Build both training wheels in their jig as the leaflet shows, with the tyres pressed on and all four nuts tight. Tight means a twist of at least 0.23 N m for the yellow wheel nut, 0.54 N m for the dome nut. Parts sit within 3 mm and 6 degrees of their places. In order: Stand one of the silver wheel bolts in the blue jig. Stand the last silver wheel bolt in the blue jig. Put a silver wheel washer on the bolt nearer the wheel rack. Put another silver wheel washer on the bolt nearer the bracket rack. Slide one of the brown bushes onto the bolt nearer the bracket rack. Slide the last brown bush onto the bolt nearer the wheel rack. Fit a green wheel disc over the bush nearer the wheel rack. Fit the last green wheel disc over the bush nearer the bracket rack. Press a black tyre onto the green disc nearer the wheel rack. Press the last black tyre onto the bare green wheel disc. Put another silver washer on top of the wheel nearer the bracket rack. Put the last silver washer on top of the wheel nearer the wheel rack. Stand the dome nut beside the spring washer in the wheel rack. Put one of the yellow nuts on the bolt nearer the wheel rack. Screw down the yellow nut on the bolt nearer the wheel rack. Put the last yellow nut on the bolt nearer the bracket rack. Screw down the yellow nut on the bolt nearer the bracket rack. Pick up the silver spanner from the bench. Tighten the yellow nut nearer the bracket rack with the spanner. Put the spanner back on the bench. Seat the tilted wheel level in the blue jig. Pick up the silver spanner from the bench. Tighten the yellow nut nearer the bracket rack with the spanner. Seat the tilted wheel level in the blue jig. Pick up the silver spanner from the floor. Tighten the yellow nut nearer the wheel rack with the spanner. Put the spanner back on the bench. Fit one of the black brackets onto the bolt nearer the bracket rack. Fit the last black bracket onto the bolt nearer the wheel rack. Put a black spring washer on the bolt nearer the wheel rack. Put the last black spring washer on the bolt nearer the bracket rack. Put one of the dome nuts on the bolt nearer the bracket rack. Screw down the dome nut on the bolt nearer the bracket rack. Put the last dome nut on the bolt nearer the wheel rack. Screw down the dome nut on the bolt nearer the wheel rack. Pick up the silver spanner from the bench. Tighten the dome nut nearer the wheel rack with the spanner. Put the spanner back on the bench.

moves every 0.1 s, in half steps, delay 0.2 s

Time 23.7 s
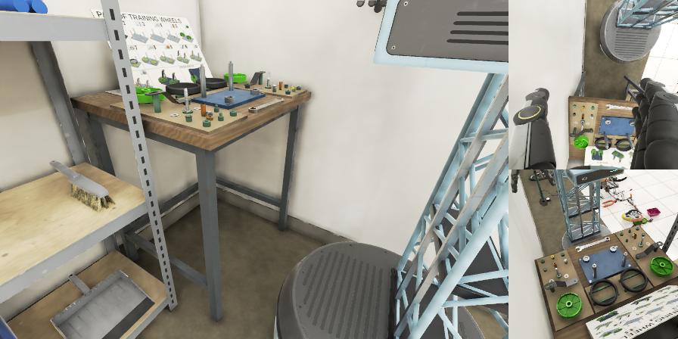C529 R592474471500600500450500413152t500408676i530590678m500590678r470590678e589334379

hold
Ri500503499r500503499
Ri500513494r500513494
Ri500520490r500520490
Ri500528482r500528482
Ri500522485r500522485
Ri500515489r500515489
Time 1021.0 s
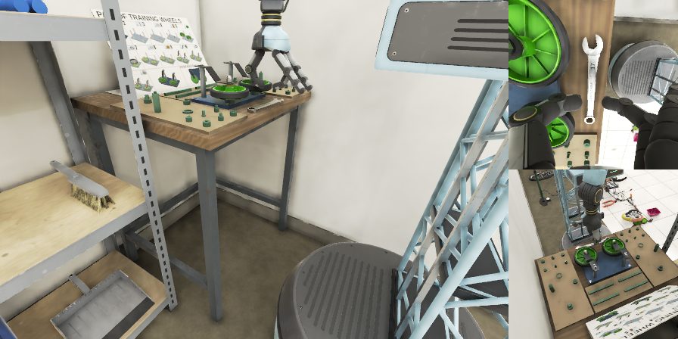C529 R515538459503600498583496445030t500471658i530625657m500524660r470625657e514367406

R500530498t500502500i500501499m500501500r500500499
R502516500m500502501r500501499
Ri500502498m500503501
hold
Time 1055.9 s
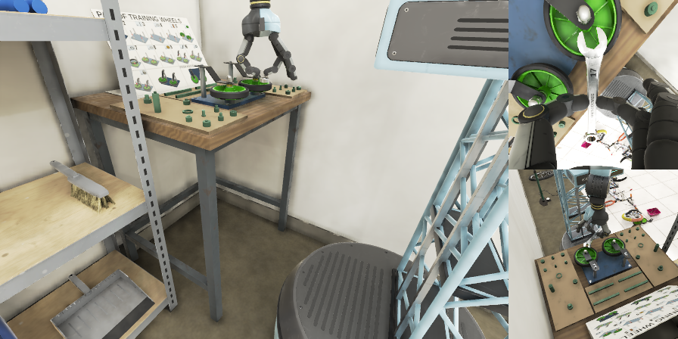C529 R509526459508600499600492500010t500481658i530594676m500514661r470595676e521360400

R504504482500526500500
R503504484500526500500
R503504484500528500500
R508508489500530500500
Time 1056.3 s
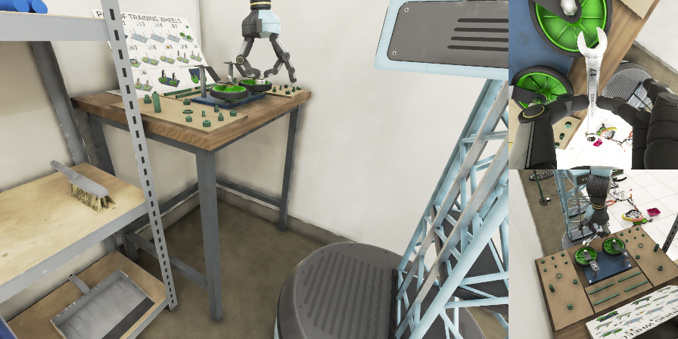C529 R509527455508600497598492483010t500481658i530594676m500514661r470595676e519360398

R515512495498532500500
R521516498498532500500
R522520500500532500500
R522536513500530500500
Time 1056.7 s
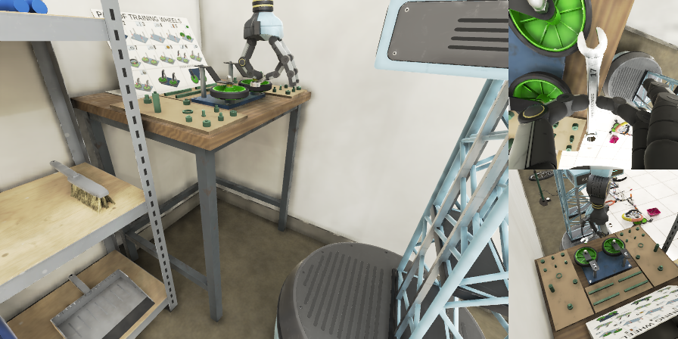C529 R511529453507600495592491462010t500481658i530594676m500514661r470595676e517362398

R518550524500526500500
R511556525500516500500
R506550511
R502546502500502500500
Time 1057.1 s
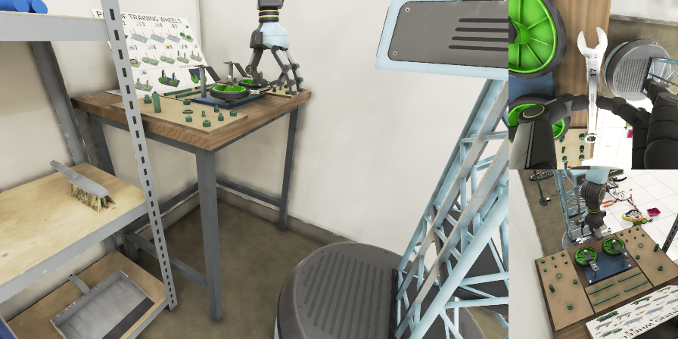C529 R515537457506600494582491444009t500481658i530594676m500514661r470595676e513368406

R501542504502502500500
R501528504
hold
hold
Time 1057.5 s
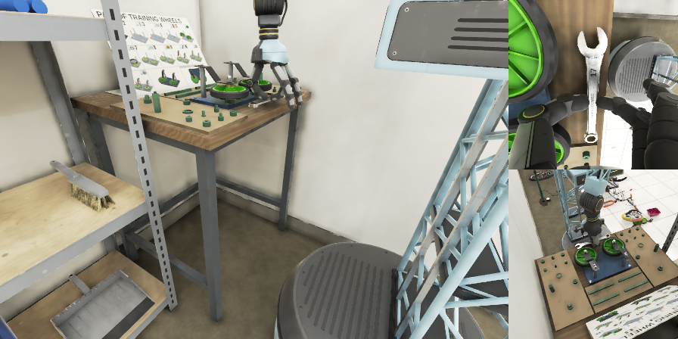C529 R516547458506600494581491442009t500481658i530594676m500514661r470595676e510374413

hold
hold
R500502500498500500500
R500506500
R500510500496500497500
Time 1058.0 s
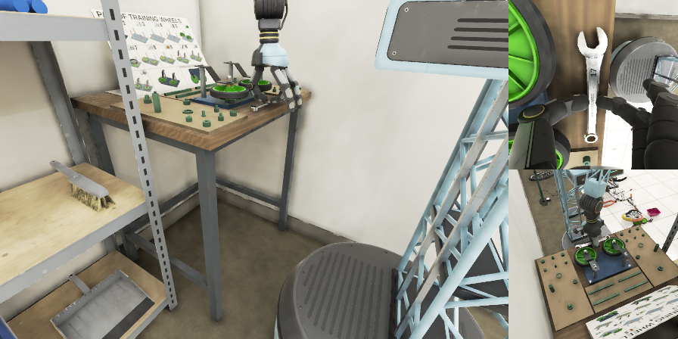C529 R516547458506600494581492442009t500481658i530594676m500514661r470595676e510374413

R500510500496498497500e491512506
hold
hold
hold
